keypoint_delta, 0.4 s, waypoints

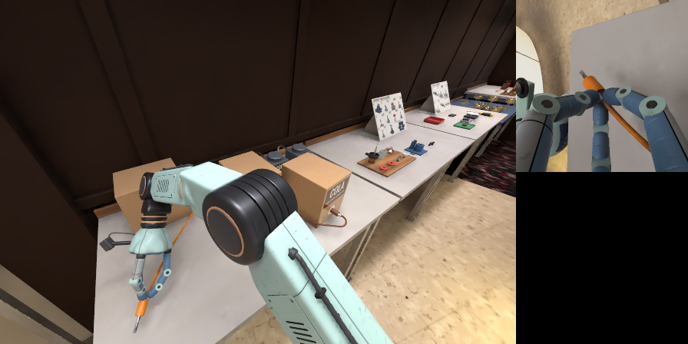R -268 488 218, -2 71 -70, 2 70 71, 6, tips 0 -12 145, 10 4 146, -9 3 146. Base. Camera 564, 0 55 83, 100 0 0

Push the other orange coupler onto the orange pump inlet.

R475491465581508526568499515t500501499i493499498m507498496
